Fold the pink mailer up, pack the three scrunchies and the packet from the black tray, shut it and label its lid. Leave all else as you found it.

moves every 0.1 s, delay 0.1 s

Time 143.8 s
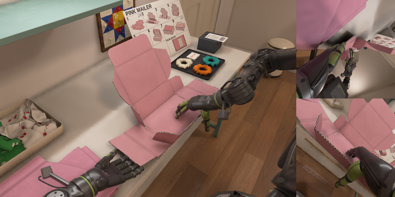C540 R536646394491599505413489549096t515487623i521606624m504607625r487606621l472605602e610607440 L479618348557453567470412464030t555396575i526356596m505347602r482355598l460378585e504605260

hold
Li501501500
Rm500498501
hold
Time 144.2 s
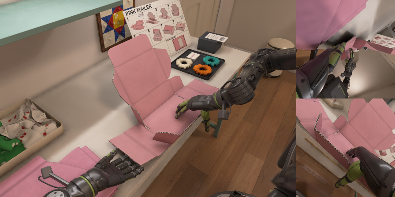C540 R536646394491599505413489549096t515487623i521606624m504607625r487606621l472605602e610607440 L479618348557453568470412464029t555396575i527357598m505347602r482356598l460378585e504605260

Rm500497501
hold
Li500498497
Rm501497502 Li500498496
Li500498496
L501497502i500497495
L502493503i500497495
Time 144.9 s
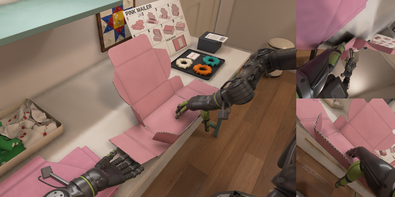C540 R536646394491599505413490549096t515487623i521606624m504607625r487606621l472605602e610607440 L479618348557453568470412464029t555396575i527358599m505347602r482356598l460378585e504605260

L503488504i500497494
L504484505i501497494
Rm500496502 L505483506499500500500i501496493
L505483507499499501500i501496492
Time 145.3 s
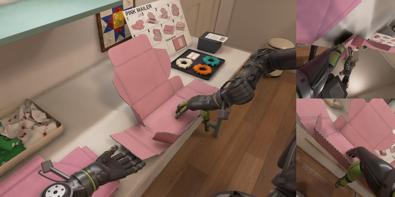C540 R536646394491599505413490549096t515487623i521606624m504607625r487606621l472605602e610607440 L480613349557453568470412464030t555396575i527356597m505347602r482355598l460378585e504603259

L505483507
L506484508499499500500i500498498
L507484510499500500500i500500499m500501501
L509485510499500501500i500501501
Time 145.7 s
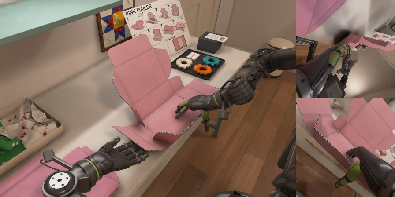C540 R536646394491599505413489549096t515487623i521606624m504607625r487606621l472605602e610607440 L482606352557455569472411465032t555396575i527354594m505346601r482355597l460378585e503601257

L510486510499499501500i500503503m500502502
L510487510499499501500
Rt500501500 L509489511498500501500
L510489512498500501500m499502503
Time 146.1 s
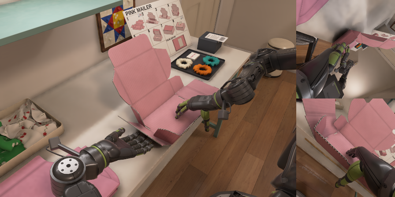C540 R536646394491599505413489549096t515487623i521606624m504607625r487606621l472605602e610607440 L486600356557458570474409466030t555396575i527357596m505346601r482356598l460378585e503599256

L511490513498499501500
L512491514498499501500
L512491515498500501500
Rm501495502 L512492515498500501500m499501500
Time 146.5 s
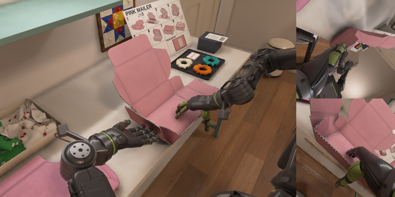C540 R536646394491599506413489549096t515488623i521606624m504607625r487606621l472605602e610607440 L490597361557461572476408469030t555396575i527357597m505347602r482356598l460378585e502597256

L512494515498499501500m499501501
L512496515498499501500
L512497515498500502500
Rt500501499 L512497515498500502500m499500500
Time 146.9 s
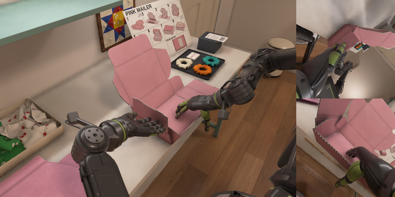C540 R536646394491599506413489549096t515488623i521606624m504607625r487606621l472605602e610607440 L496594368558465574479406472029t555396575i527357597m504347603r482356598l460378585e500597258

Rt500502500 L513497516498499501500
Rt501503500 L512498516498499501500
L512500515497499502500m500500499
L512501514497500502500
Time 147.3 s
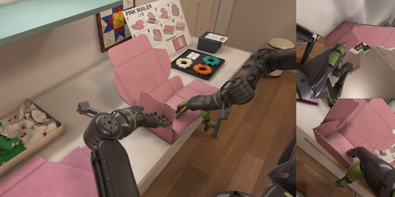C540 R536646394491599506413489549096t516491623i521606624m504607625r487606621l472605602e610607440 L501593374558469575482405475029t555396575i527357597m503348603r482356598l460378585e499598262

L512502514498500502500m500499499e495499507
Re499498502 L512503515498499502500m500500501
Rt499498500 L510503514498499501500m501500500
Rt499497500 L509503511498499501500m501498498
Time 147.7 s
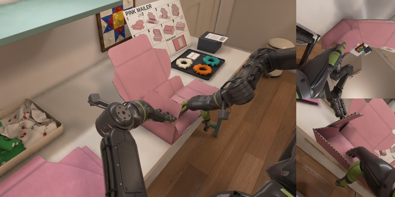C540 R536646394491599506413489549096t516492623i521606624m504607625r487606621l472605602e609607441 L506594379559473576485404478029t555396575i527357597m503348603r482356598l460378585e496597265

Rt499497500m500495502 L506502508
L503501505500500500500m501498498
hold
Rt500501500m500494502
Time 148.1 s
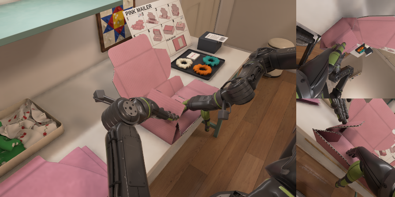C540 R536646394491599506413489549096t515488623i521606624m504607625r487606621l472605602e609606441 L508595382559476577486403481029t555396575i527357597m504347603r482356598l460378585e496597267

Lm501499498
Rt500502500
Lm501498498
Rt500502501 Lm501499499
Rt500502501m501494502 Lm502498498
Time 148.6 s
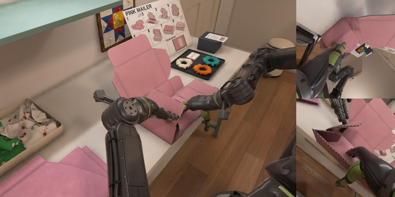C540 R536646394491599506413489549096t515490623i521606624m504607625r487606621l472605602e609606441 L508595382559476577486403481029t555396575i527357597m504347602r482356598l460378585e495597268

Rt500503501
Rt500502500
hold
hold
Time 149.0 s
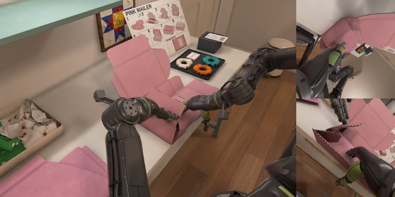C540 R536646394491599506413489549096t516492623i521606624m504607625r487606621l472605602e609606441 L508595382559476577486403481029t555396575i527357597m504347602r482356598l460378585e495597268

Rt500501500 Lm501498497
Rm501493502
hold
Lm501498498
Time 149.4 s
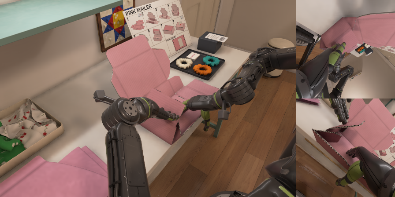C540 R536646394491599506413489549096t516492623i521606624m504607625r487606621l472605602e609606441 L508595382559476577486403481029t555396575i527357597m504347602r482356598l460378585e496597268

Lm501499499
hold
Lm501498498
hold
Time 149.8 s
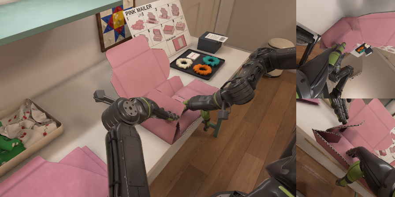C540 R536646394491599506413489549096t516492623i521606624m504607625r487606621l472605602e609606441 L508595382559476577486403481029t555396575i527357597m504347602r482356598l460378585e496597268

hold
Rm500493502
hold
Lm501498497
hold
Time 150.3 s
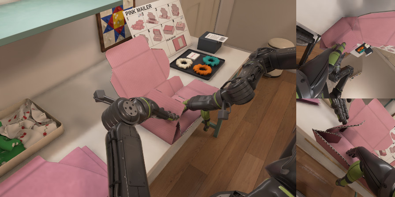C540 R536646394491599506413489549096t516492623i521606624m504607625r487606621l472605602e609606441 L508595382559476577486403481029t555396575i527357597m504347602r482356598l460378585e496597268

hold
Rm501493502
hold
Lm502498498
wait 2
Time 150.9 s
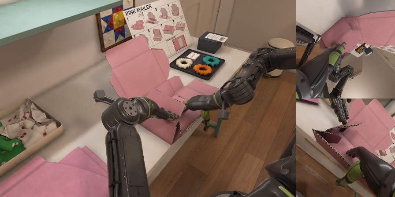C540 R536646394491599506413489549096t516492623i521606624m504607625r487606621l472605602e609606441 L508595382559476577486403481029t555396575i527357597m504347602r482356598l460378585e496598268

Lm501498498
hold
hold
hold
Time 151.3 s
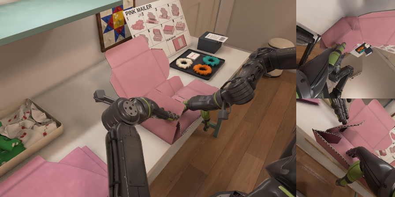C540 R536646394491599506413489549096t516492623i521606624m504607625r487606621l472605602e609606441 L508595382559476577486403481030t555396575i527357597m505347602r482356598l460378585e496598268

hold
Rm501492502
Lm501498497
hold
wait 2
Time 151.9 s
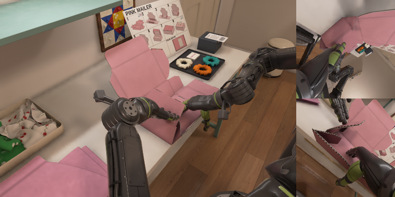C540 R536646394491599506413489549096t516492623i521606624m504606625r487606621l472605602e609606441 L508595382559476577486403481030t555396575i527357597m505347602r482356598l460378585e496598268

hold
Lm500498498
hold
hold
hold
Rm500492502
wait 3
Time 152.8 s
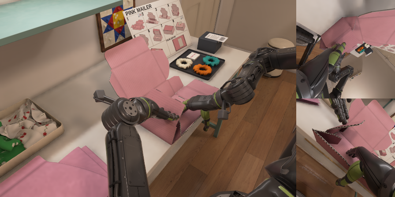C540 R536646394491599506413489549096t516492623i521606624m504606625r487606621l472605602e609606441 L508595382559476577486403480030t555396575i527357597m504346602r482356598l460378585e496598268

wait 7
Rm501493502
Lm501499499
hold
hold
hold
hold
hold
Lm500499498
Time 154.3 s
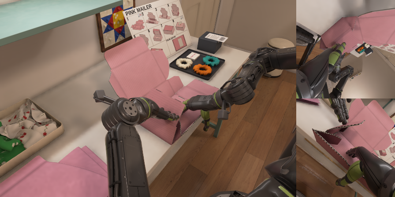C540 R536646394491599506413489549096t516492623i521606624m504606625r487606621l472605602e609606441 L508595382559476577486403481030t555396575i527357597m505347602r482356598l460378585e496598268

hold
hold
Lm500499499
Lm500499500
hold
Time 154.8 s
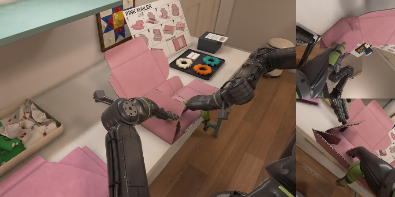C540 R536646394491599506413489549096t516492623i521606624m504606625r487606621l472605602e609606441 L508595382559476577486403480030t555396575i527357597m504347602r482356598l460378585e496598267

Lm500499499
L500500500m501500500
L496497495502500499500
L490495489503500498500m500499498
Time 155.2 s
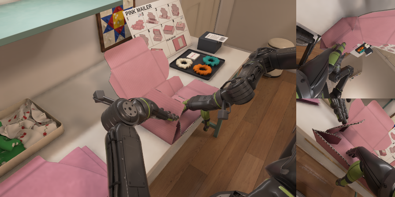C540 R536646394491599506413489549096t516492623i521606624m504606625r487606621l472605602e609606441 L508595381559476577486403480029t555396575i527357597m505347603r482356598l460378585e496597267

L484495483504501497500m500500499
L480496478505501496500m500499498
L479498476505501496500m500499498
L479501476505501497500
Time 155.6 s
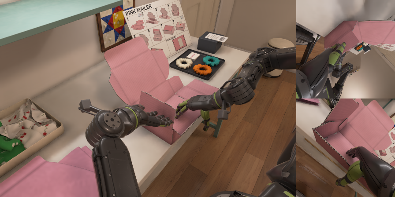C540 R536646394491599505413489549096t516493623i521606624m504606625r487606621l472605602e609606441 L500593373558469575481405475030t555396575i527357597m505346601r482356598l460378585e498596262

L479505476505501497500m499500500
L480509477504501496500m500501502
L481513478504501497500m500501502
R502506500 L481516480504501498500
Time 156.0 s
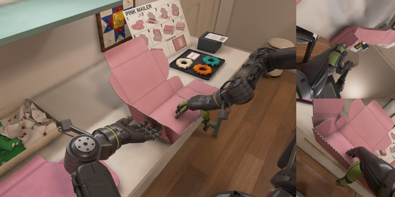C540 R536646394491599505413489549096t516493623i521606624m504606625r487606621l472605602e609606441 L491596362557461572476408469030t555396575i527357597m504346601r482356598l460378585e501596256

R503500501m500493502 L482516480504502499500
R503493501 L485511480505502501500
R503482503t499499500 L489497476507503507500
R503472506498499500500t499497500m500500499 L494484473510504513500
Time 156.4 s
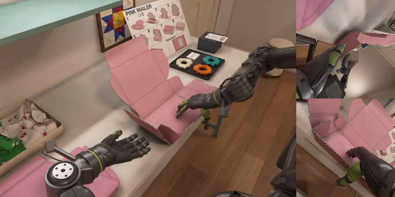C540 R536644395494600504413492549095t516493623i521606624m504600627r487606621l472605602e609606441 L483602352559456568476410463030t555396575i527357597m505346602r482356598l460378585e503598255

R507465510497495501500t500496500m500505498 L499479475511505516500
R512462514495491502500t500497500m500506498e523473522 L503481480510505516500
R518459520494489502500t500498500 L506485487509506515500
R523460525493489502500m500502500 L507488491509507515500
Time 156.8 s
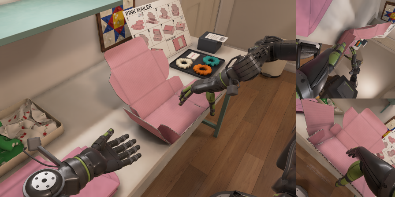C540 R539631398492600499410493543096t515489623i521606624m504604625r487606621l472605602e614598447 L483595343571461558491413452030t555396575i527357597m505346602r482356598l460378585e503594251

R526468528492489502500 L509490492509507516500
R528476531491490502500 L510491492509507516500
R531484534487493500500 L511492491508507515500
R533490536483496499500 L512492492508507515500
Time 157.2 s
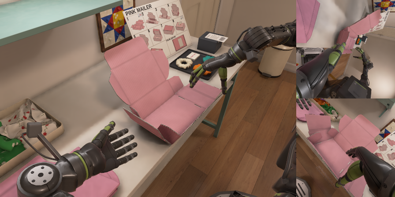C540 R549617410490599487404494529096t515488623i521606624m504606625r487606621l472605602e639585455 L486591338585472546505419441030t555396575i527357597m505346602r482356598l460378585e504592250

R536493540481497498500 L512493494508507516500
R538495543481497498500 L512494495509507516500
R539496544481497498500 L512495496509507515500
R539496543481497498500 L511495496508507515500
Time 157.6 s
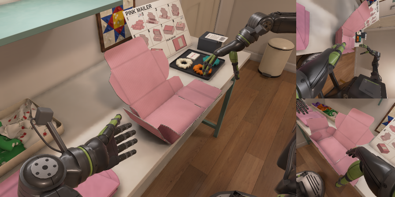C540 R567613428494591458403504523096t515488623i521606624m504606625r487606621l472605602e666574450 L492589335594490532517432429030t555396575i527357597m505346602r482356598l460378585e504591248

R535496540482496499500 L508495498508506516500e500496498
R531496536482496499500 L507496499508506516500
R523496531481496498500 L506499501506505517500
R517496526481496498500 L506501503505505517500
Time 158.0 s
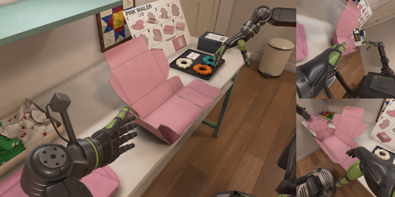C540 R580611442498578438402511517096t515488623i521606624m504606625r487606621l472605602e676569445 L496588333597507524524444421030t555396575i527357597m505346602r482356598l460378585e505590247

R510497520482499496500 L507503506505504517500
R504497517483503493500 L508504508505504518500
R500497515484504491500 L509505510505504518500
R498497515484505491500 L510507512505504518500
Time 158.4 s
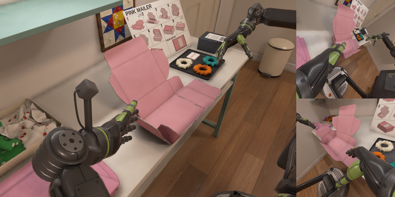C540 R585609452502556417403522513096t515488623i521606624m504606625r487606621l472605602e671573448 L499591336592534519532460414030t555396575i527357597m505346602r482356598l460378585e504590248

R495497515484505491500e479507508 L510508514505504518500
R492496514483505491500 L510509515505504518500
R488496515483505491500 L510510516506504517500
R485498515484505491500 L511510516506504517500
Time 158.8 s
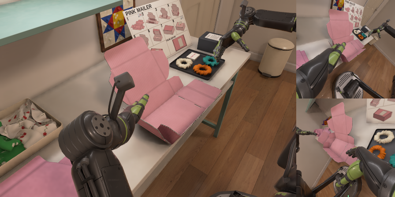C540 R582607459501533406408538512096t515488623i521606624m504606625r487606621l472605602e662577451 L503596343581556517535475410030t555396575i527357597m505346602r482356598l460378585e504592250

R482498514484505491500 L511509516505503518500
R480498513484505491500 L511509517504503518500
R476496513484505491500 L512509518502502518500
R475496512485505492500 L512508519500500518500
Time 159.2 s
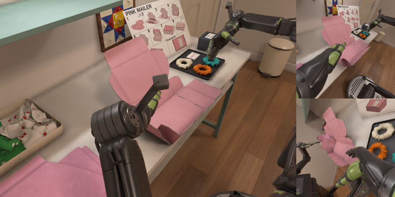C540 R574605465496510401415552508096t515488623i521606624m504606625r487606621l472605602e648582454 L507601350565574517535491407030t555396575i527357597m505346602r482356598l460378585e503595252

R477496509487504493500 L513508521499497518500
R482497506490503495500 L514508524498496518500
R491498503 L516508526496496518500
R498499500499501499500 L516509528496496518500
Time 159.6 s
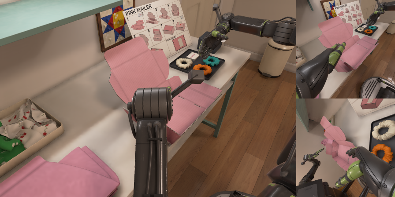C540 R565604469491492401421561502096t515488623i521606624m504606625r487606621l472605602e632584455 L511606360542589516539498408030t555396575i527357597m505346602r482356598l460378585e499597260

L516509531497496519500
R501499499 L516509532497496519500
L516509533496495519500
L515508532497496517500
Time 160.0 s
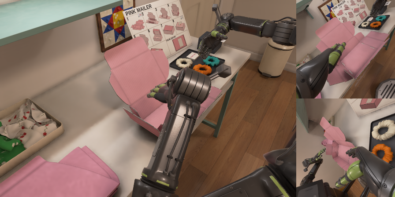C540 R565604469490492401421561503096t515488623i521606624m504606625r487606621l472605602e632584455 L517610372519597513544504410030t556396575i527357597m505346602r482356598l460378585e494602282

L513506528498497515500
L510505520498498511500
L506502510499499506500
hold
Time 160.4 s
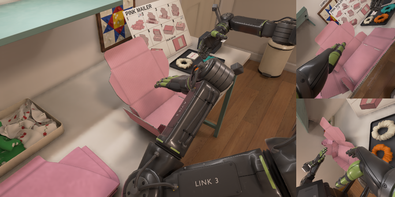C540 R565604470491492401421561503096t515488623i521606624m504606625r487606621l472605602e632584455 L522613385496600509547510412030t556396575i527357597m505346602r482356598l460378585e495605304

hold
hold
hold
hold
L499500498
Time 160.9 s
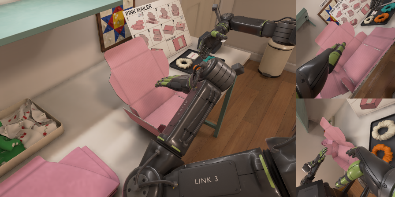C540 R565604469491492401421561503096t515488623i521606624m504606625r487606621l472605602e632584455 L522613385495599509547510412030t556396575i527357597m505346602r482356598l460378585e495605305

R499498498
hold
hold
hold
